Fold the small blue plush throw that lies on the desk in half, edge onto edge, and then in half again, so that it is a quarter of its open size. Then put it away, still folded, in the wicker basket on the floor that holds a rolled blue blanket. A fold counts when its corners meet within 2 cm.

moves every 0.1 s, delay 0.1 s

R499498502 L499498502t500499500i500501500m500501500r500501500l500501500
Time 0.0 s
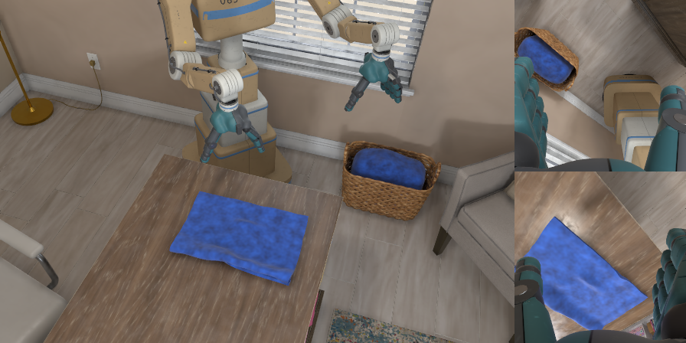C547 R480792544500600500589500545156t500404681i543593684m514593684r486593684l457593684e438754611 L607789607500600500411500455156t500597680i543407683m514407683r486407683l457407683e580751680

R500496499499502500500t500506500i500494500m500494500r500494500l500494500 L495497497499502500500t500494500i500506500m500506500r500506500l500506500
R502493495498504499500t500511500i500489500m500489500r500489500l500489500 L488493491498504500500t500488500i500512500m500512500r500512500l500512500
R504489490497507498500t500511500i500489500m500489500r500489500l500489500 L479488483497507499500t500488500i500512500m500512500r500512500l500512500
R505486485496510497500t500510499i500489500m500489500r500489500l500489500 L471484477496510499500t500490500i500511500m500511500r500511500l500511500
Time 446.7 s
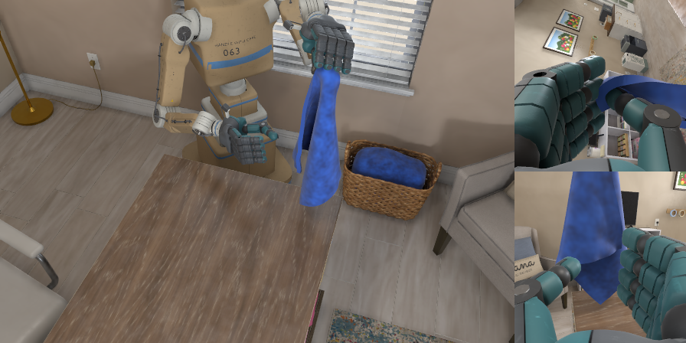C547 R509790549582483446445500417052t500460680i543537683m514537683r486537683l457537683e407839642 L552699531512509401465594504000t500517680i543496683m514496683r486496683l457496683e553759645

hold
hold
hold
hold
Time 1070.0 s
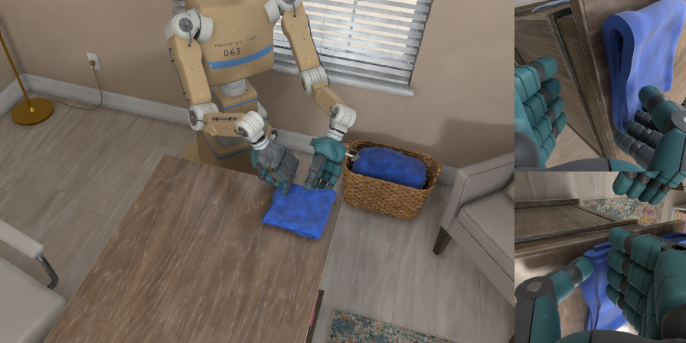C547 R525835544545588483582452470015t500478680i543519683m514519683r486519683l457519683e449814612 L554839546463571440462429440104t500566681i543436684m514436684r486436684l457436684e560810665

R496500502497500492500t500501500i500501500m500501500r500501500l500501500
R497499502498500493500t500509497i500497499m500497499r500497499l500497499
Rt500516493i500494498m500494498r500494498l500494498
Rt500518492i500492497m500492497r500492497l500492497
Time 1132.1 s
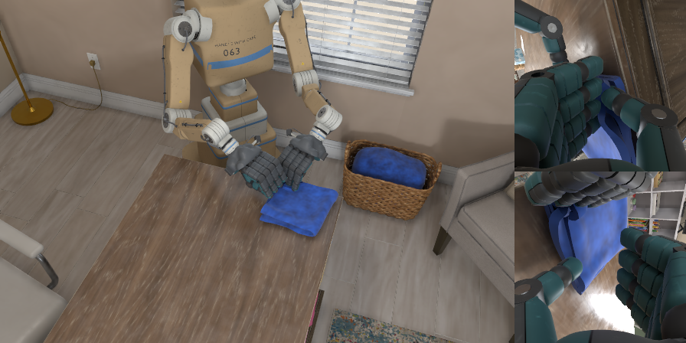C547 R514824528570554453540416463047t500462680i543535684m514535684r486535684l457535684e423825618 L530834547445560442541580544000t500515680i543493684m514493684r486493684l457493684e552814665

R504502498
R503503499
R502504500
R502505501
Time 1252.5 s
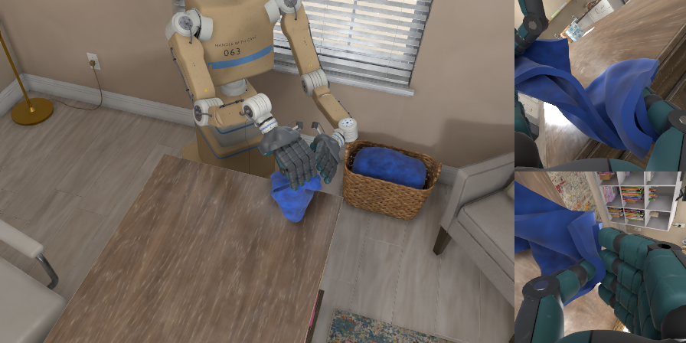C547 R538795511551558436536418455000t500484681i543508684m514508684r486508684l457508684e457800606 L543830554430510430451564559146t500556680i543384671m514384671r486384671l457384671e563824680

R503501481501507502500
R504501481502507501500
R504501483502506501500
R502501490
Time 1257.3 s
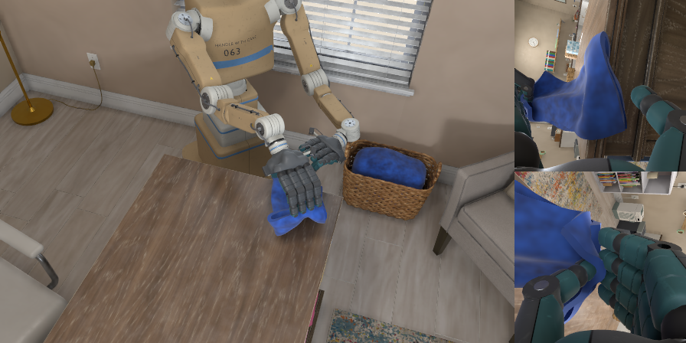C547 R538796485539551424524414454000t500485681i543508684m514508684r486508684l457508684e465783601 L549842564430515430495597525146t500556680i543384671m514384671r486384671l457384671e565829689

R498495496498500499500 L517507503495498491500
R498495496498500499500 L516506503495498491500
L509503502497498495500
hold
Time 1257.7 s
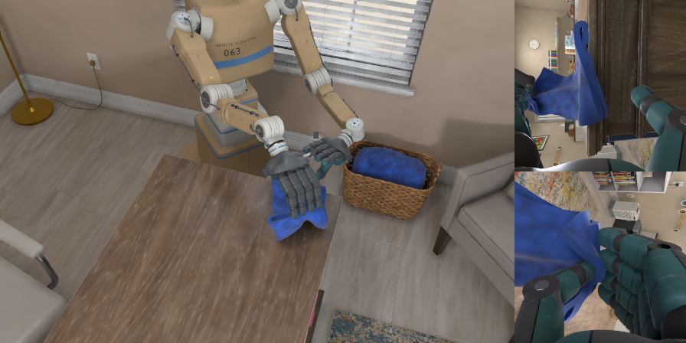C547 R538795483540549423523413456000t500485681i543508684m514508684r486508684l457508684e465782601 L556845565433517427505598519146t500556680i543384671m514384671r486384671l457384671e568829690

hold
hold
hold
hold
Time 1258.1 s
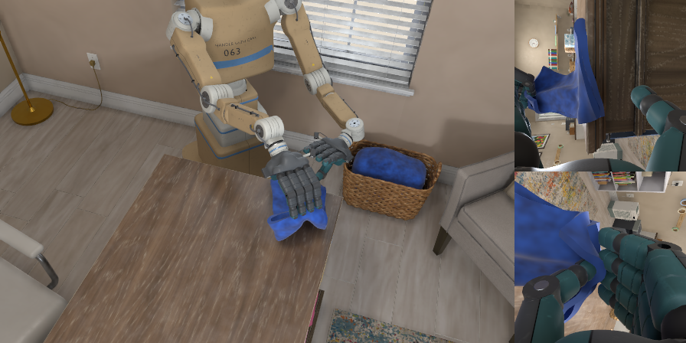C547 R538795483540549423522413456000t500485681i543508684m514508684r486508684l457508684e465782601 L556845565434517427505598519146t500556680i543384671m514384671r486384671l457384671e568830690

hold
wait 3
L500497490500502498500
L500496480500504496500
L499494476500504495500
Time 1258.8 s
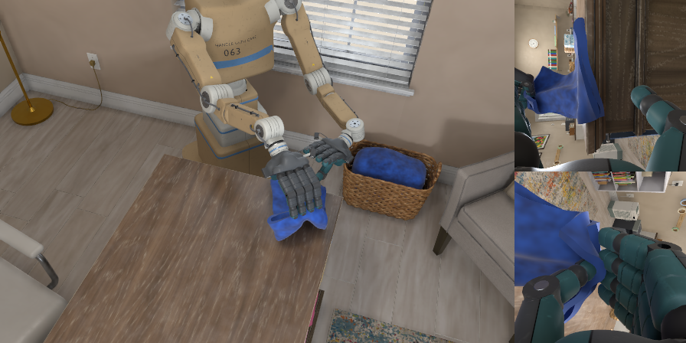C547 R538795483540549423522413456000t500485681i543508684m514508684r486508684l457508684e465782601 L556845561433518428507598518146t500556680i543384671m514384671r486384671l457384671e569824684

R498498502 L498495478500504495500
L497493481501503496500
L496492485
L496492487501500498500
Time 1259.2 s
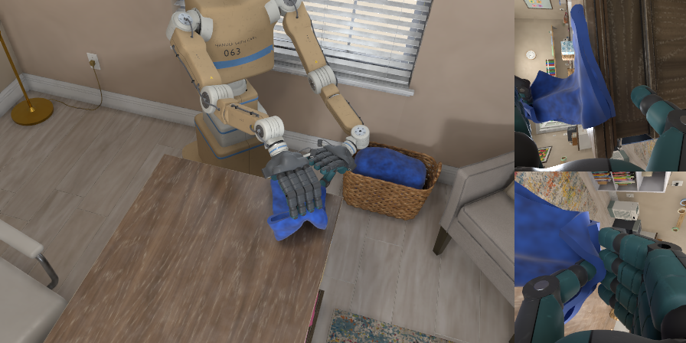C547 R538795483540549423522413456000t500485681i543508684m514508684r486508684l457508684e465782601 L555844552430522432513597518146t500556680i543384671m514384671r486384671l457384671e570812672

L496491488501501499500
L496485492
L496479497
L497479502
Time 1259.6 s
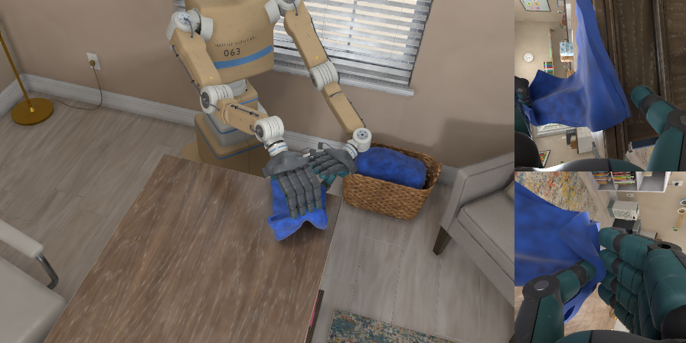C547 R538795483540549423522413456000t500485681i543508684m514508684r486508684l457508684e465782601 L554840545429523434514597519146t500556680i543384671m514384671r486384671l457384671e570804665

L498479504500499499500
L499481504
L499482504
L498482503
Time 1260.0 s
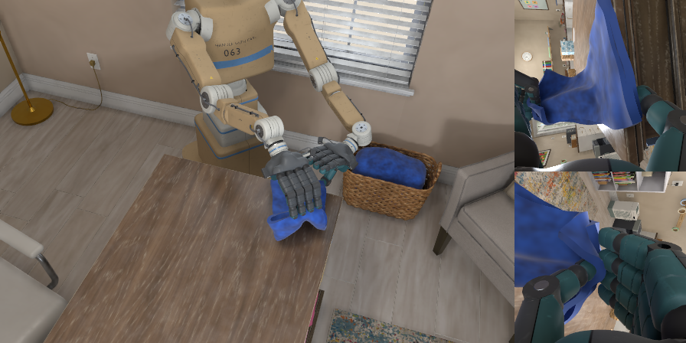C547 R538795483540549423522413456000t500485681i543508684m514508684r486508684l457508684e465782601 L554832545430524433515597519146t500556680i543384671m514384671r486384671l457384671e570807668

L498483503
L498484502
L499487502
L499491502
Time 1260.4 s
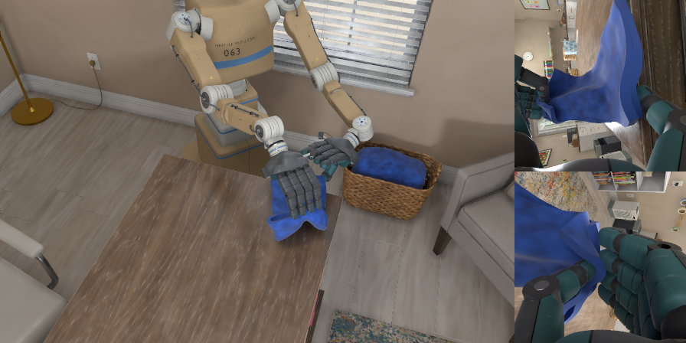C547 R538795483540549423522413456000t500485681i543508684m514508684r486508684l457508684e465782601 L554826545430524433515597519146t500556680i543384671m514384671r486384671l457384671e571808668

hold
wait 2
Li500511507m500511507r500511507l500511507
Li500509506m500509506r500509506l500509506
Li500511507m500511507r500511507l500511507
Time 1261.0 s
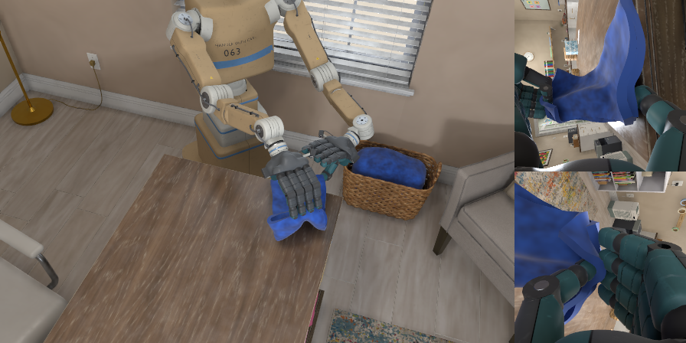C547 R538795483540549423522413456000t500485681i543508684m514508684r486508684l457508684e465782601 L554825545430524433515597519142t500556680i543388674m514388674r486388674l457388674e571807668

Li500511506m500511506r500511506l500511506
Li500511506m500511506r500511506l500511506
Li500509504m500509504r500509504l500509504
Li500506503m500506503r500506503l500506503
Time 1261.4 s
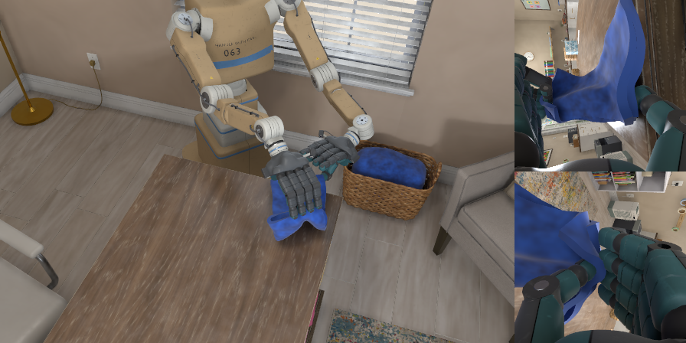C547 R538795483540549423522413456000t500485681i543508684m514508684r486508684l457508684e465782601 L554825545430524433515597519129t500556680i543401682m514401682r486401682l457401682e571807668

Li500504502m500504502r500504502l500504502
Li500504501m500504501r500504501l500504501
Li500502501m500502501r500502501l500502501
Li500502500m500502500r500502500l500502500
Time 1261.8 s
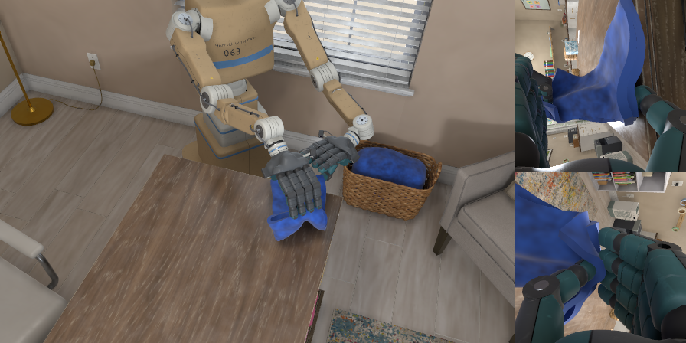C547 R538795483540549423522413456000t500485681i543508684m514508684r486508684l457508684e465782601 L554825545430524433515597519123t500556680i543407684m514407684r486407684l457407684e571807668

Li500503501m500503501r500503501l500503501
L498497503501500500500i500502500m500502500r500502500l500502500
L498496501504500500500i500503501m500503501r500503501l500503501
L498496499507499499500i500503501m500503501r500503501l500503501
L498495498509499498500i500504501m500504501r500504501l500504501
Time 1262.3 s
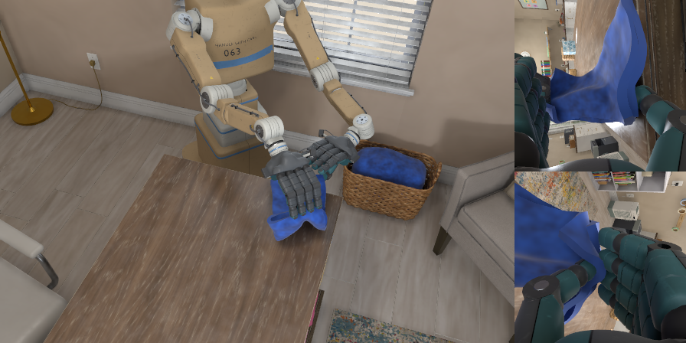C547 R538795483540549423522413456000t500485681i543508684m514508684r486508684l457508684e465782601 L554825544430528434515596525120t500556680i543410685m514410685r486410685l457410685e571806667

L498496499509499498500
L498496499509499498500
L498497500509499498500i500503500m500503500r500503500l500503500
L498495500509499498500
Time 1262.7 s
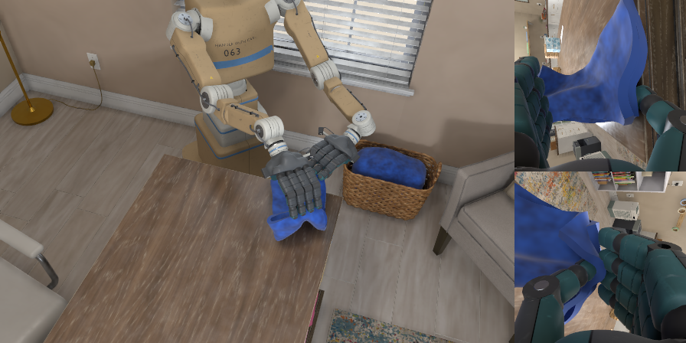C547 R538795483540549423522413456000t500485681i543508684m514508684r486508684l457508684e465782601 L554825543432539438517591538116t500556680i543414686m514414686r486414686l457414686e570801663

L498496500509498497500i500503500m500503500r500503500l500503500
L498496499509498497500i500504501m500504501r500504501l500504501
L498497500509498498500i500505501m500505501r500505501l500505501
L497496500508498498500
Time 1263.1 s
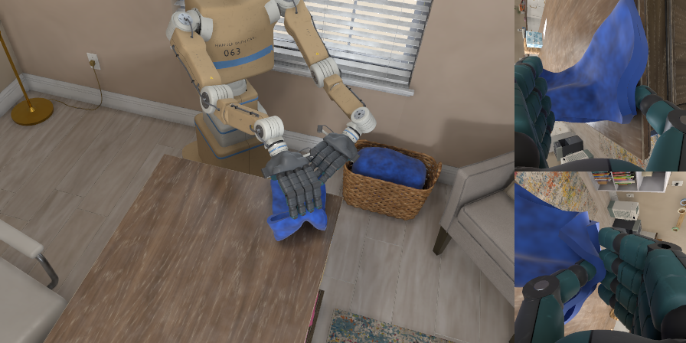C547 R538795483540549423522413456000t500485681i543508684m514508684r486508684l457508684e465782601 L554824541435550442519584551111t500556680i543418686m514418686r486418686l457418686e569794659

L497497501508498497500i500504500m500504500r500504500l500504500
L498497502505499498500i500503500m500503500r500503500l500503500
Li500503500m500503500r500503500l500503500
Li500504500m500504500r500504500l500504500
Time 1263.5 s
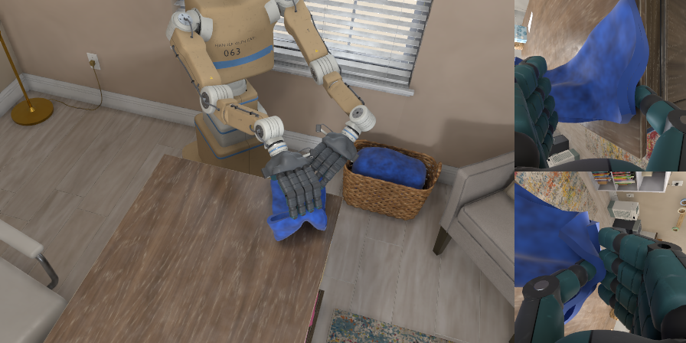C547 R538795483540549423522413456000t500485681i543508684m514508684r486508684l457508684e465782601 L553825540438556445520579557107t500556680i543423687m514423687r486423687l457423687e568790657

Li500504500m500504500r500504500l500504500
Li500504500m500504500r500504500l500504500
Li500504500m500504500r500504500l500504500
Li500504500m500504500r500504500l500504500
L498498504501499500500i500504500m500504500r500504500l500504500
L498498504502499500500i500504500m500504500r500504500l500504500
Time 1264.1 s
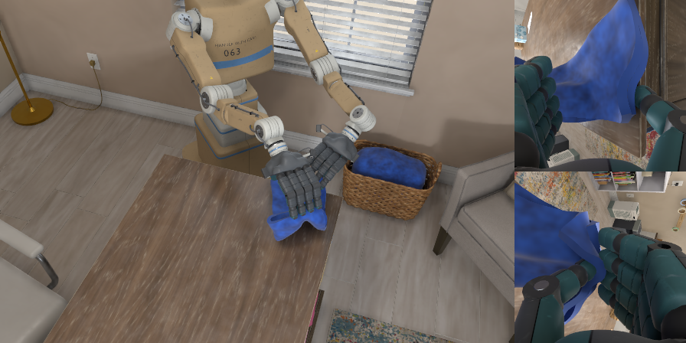C547 R538795483540549423522413456000t500485681i543508684m514508684r486508684l457508684e465782601 L554825540438556445520579558100t500556680i543430687m514430687r486430687l457430687e568790657

Li500504500m500504500r500504500l500504500
L498497504501499500500i500504500m500504500r500504500l500504500
L498497504502499500500i500504500m500504500r500504500l500504500
R499498504 L498497504502499499500i500503499m500503499r500503499l500503499
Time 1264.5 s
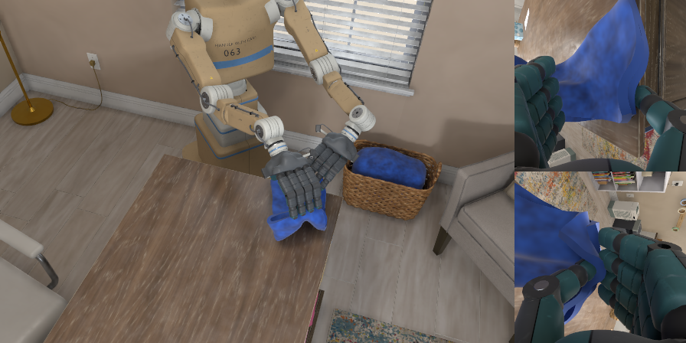C547 R538795483540549423522413456000t500485681i543508684m514508684r486508684l457508684e465782601 L553825540439558446520577560096t500556680i543434687m514434687r486434687l457434687e568789656

L498497504502499499500i500503499m500503499r500503499l500503499
L498499505502499500500i500503499m500503499r500503499l500503499
L498497504502499500500i500504499m500504499r500504499l500504499
Li500504499m500504499r500504499l500504499
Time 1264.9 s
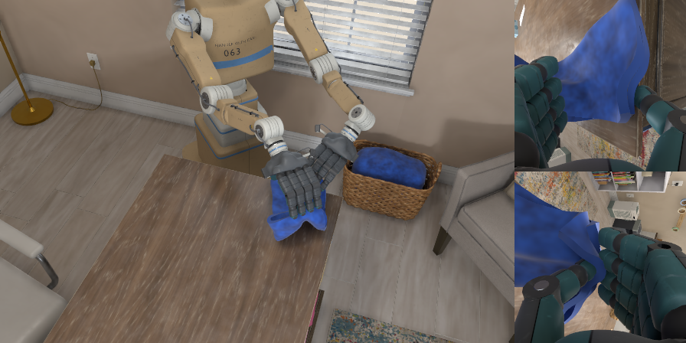C547 R538795483540549423522413456000t500485681i543508684m514508684r486508684l457508684e465783601 L553825540440560447519575563091t500556680i543439686m514439686r486439686l457439686e567787655

L498497504501499499500i500504499m500504499r500504499l500504499
L498498505502499499500i500504499m500504499r500504499l500504499
Li500504499m500504499r500504499l500504499
Li500504499m500504499r500504499l500504499
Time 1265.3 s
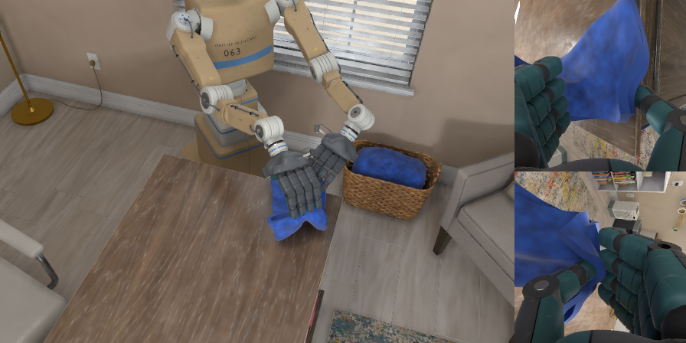C547 R538795483540549423522413456000t500485681i543508684m514508684r486508684l457508684e465783601 L553825540441562448519573565086t500556680i543444684m514444684r486444684l457444684e567786655

Li500504499m500504499r500504499l500504499
hold
Lt500499500i500501500m500501500r500501500l500501500
L498498505t500495500i500505500m500505500r500505500l500505500
L499499506
L499500507t500495500i500505500m500505500r500505500l500505500
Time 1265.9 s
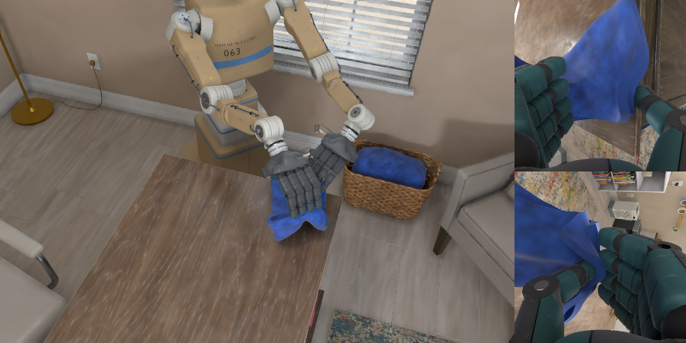C547 R538795483540549423522413456000t500485681i543508684m514508684r486508684l457508684e465783601 L553825540441562448519573565078t500554681i543450684m514450684r486450684l457450684e567786655

L499500507t500495500i500505500m500505500r500505500l500505500
L499499507t500495500i500505500m500505500r500505500l500505500
L499499507t500495500i500505500m500505500r500505500l500505500
L499500507t500495500i500505500m500505500r500505500l500505500
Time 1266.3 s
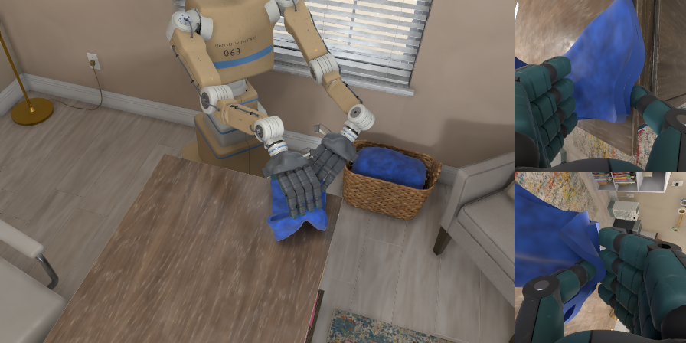C547 R538795483540549423522413456000t500485681i543508684m514508684r486508684l457508684e465783601 L554826541441562448519573565068t500549681i543455684m514455684r486455684l457455684e567789656

L499500506t500495500i500505500m500505500r500505500l500505500
L499500506t500495500i500505500m500505500r500505500l500505500
L499499506t500495500i500505500m500505500r500505500l500505500
L499500507t500495500i500505500m500505500r500505500l500505500
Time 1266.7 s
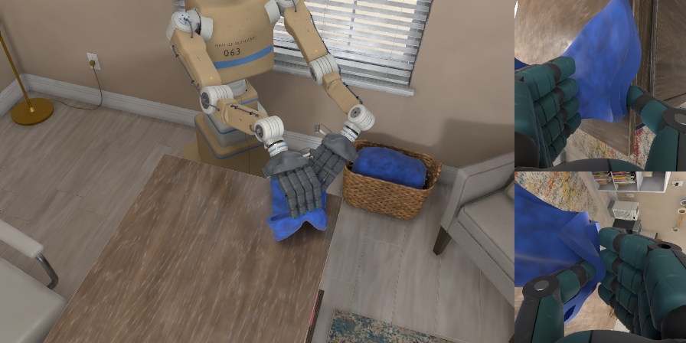C547 R538795483540549423522413456000t500485681i543508684m514508684r486508684l457508684e465783601 L554827542441562448519573565058t500545681i543460684m514460684r486460684l457460684e568790657

Lt500495500i500506500m500506500r500506500l500506500
L499500506t500495500i500506500m500506500r500506500l500506500
L499500506t500494500i500506500m500506500r500506500l500506500
L499500506t500494500i500506500m500506500r500506500l500506500
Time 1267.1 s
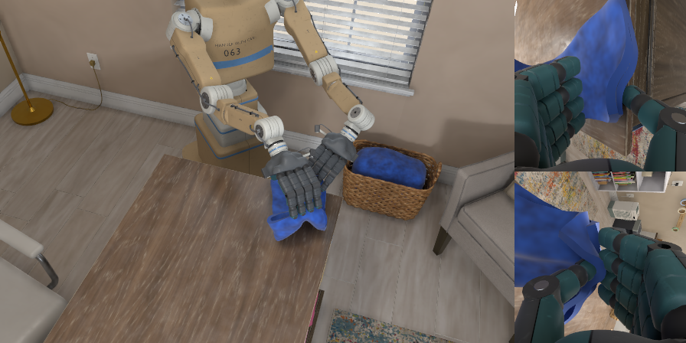C547 R538795483540549423522413456000t500485681i543508684m514508684r486508684l457508684e465783601 L554828543441562448519573565047t500540681i543467684m514467684r486467684l457467684e568792658

L499499506t500494500i500506500m500506500r500506500l500506500
L499500506t500494500i500506500m500506500r500506500l500506500
L499500506t500494500i500506500m500506500r500506500l500506500
L499500505t500494500i500506500m500506500r500506500l500506500
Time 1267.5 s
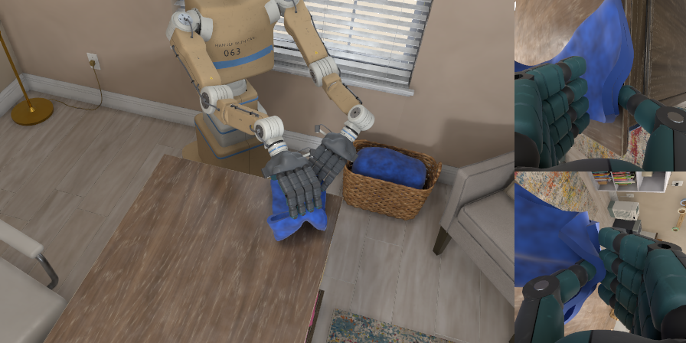C547 R538795483540549423522413456000t500485681i543508684m514508684r486508684l457508684e465783601 L554829544441562448519573565034t500534681i543474684m514474684r486474684l457474684e568794659

L499500505t500494500i500506500m500506500r500506500l500506500
L500500505t500494500i500506500m500506500r500506500l500506500
L500499505t500494500i500506500m500506500r500506500l500506500
L499499505t500494500i500506500m500506500r500506500l500506500
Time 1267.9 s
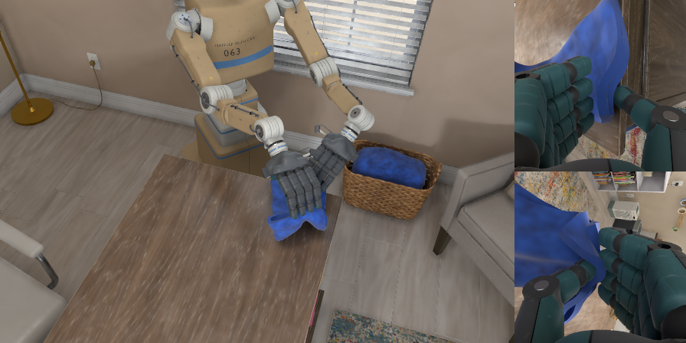C547 R538795483540549423522413456000t500485681i543508684m514508684r486508684l457508684e465783601 L555830545441562448519573565021t500528681i543481684m514481684r486481684l457481684e568795659

L499500506t500494500i500506500m500506500r500506500l500506500
L499500506t500494500i500506500m500506500r500506500l500506500
L499500505t500494500i500506500m500506500r500506500l500506500
L499500505t500494500i500506500m500506500r500506500l500506500
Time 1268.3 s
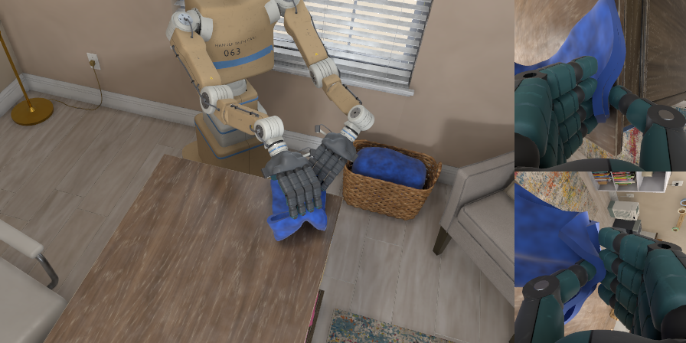C547 R538795483540549423522413456000t500485681i543508684m514508684r486508684l457508684e465783601 L555831546441562448519574565008t500522681i543488684m514488684r486488684l457488684e569797660

L499500505t500494500i500506500m500506500r500506500l500506500
L500500505t500494500i500506500m500506500r500506500l500506500
Lt500497498i500502499m500502499r500502499l500502499
L499498504t500490496i500504498m500504498r500504498l500504498
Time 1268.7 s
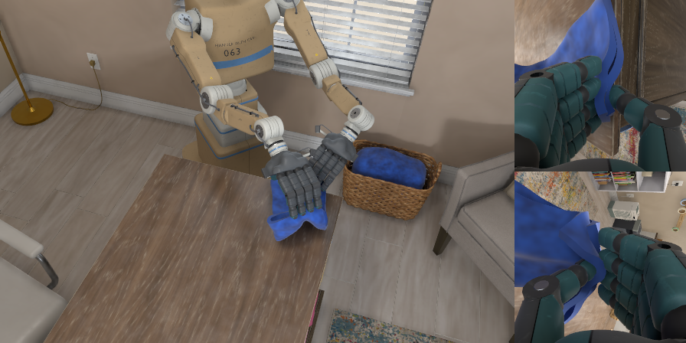C547 R538795483540549423522413456000t500485681i543508684m514508684r486508684l457508684e465783601 L555832546441562448519573565004t500521682i543492685m514492685r486492685l457492685e569798661

Lt500484494i500507497m500507497r500507497l500507497
L499498503t500482493i500508497m500508497r500508497l500508497
hold
hold
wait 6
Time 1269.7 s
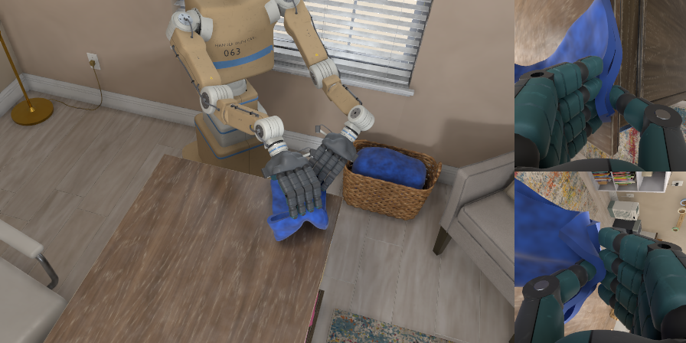C547 R538795483540549423522413456000t500485681i543508684m514508684r486508684l457508684e465783601 L555832547441562448519574565002t500520681i543493684m514493684r486493684l457493684e569798661

hold
R506496505500498500500 L493498503497497501500
R514495507499496500500 L488498504494493501500
R517493509499496499500 L486500506493492501500
R517494509499496499500 L485498505493493501500
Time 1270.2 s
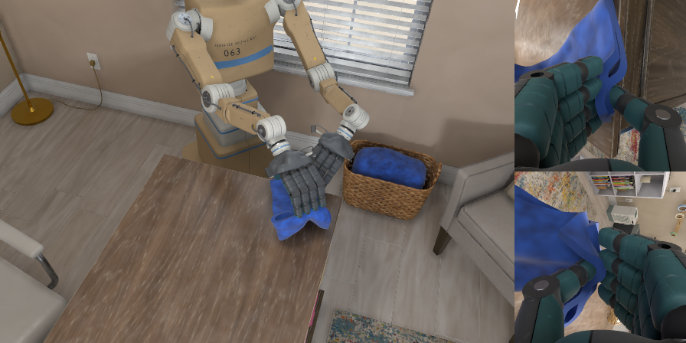C547 R543794484543549424524413457000t500485681i543508684m514508684r486508684l457508684e467780601 L552832547445557439513578561002t500520681i543493684m514493684r486493684l457493684e566809667

R517493508499495499500 L485498505493493501500
R516495508499495500500 L485498505493492501500
R515494508499495499500 L485499505493492501500
R515495510499495499500 L485498504493493500500
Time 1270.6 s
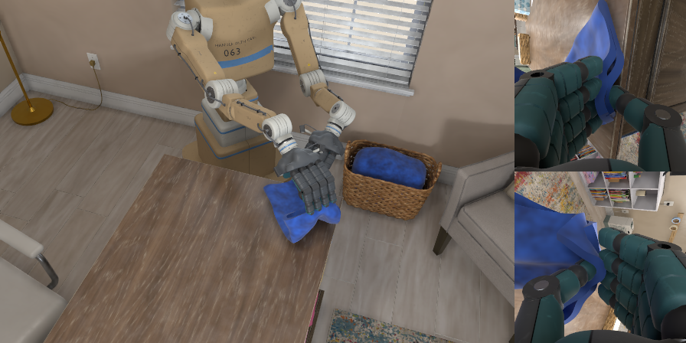C547 R551793486549547427526412460000t500485681i543508684m514508684r486508684l457508684e470775602 L546831549453550427506584554002t500520681i543493684m514493684r486493684l457493684e558822675

R514495512499495499500 L487499505494497500500
R512496514499496500500 L488498505495501500500
R511497515499496500500 L489498505495503500500
R511497515499496499500 L488498505495504500500
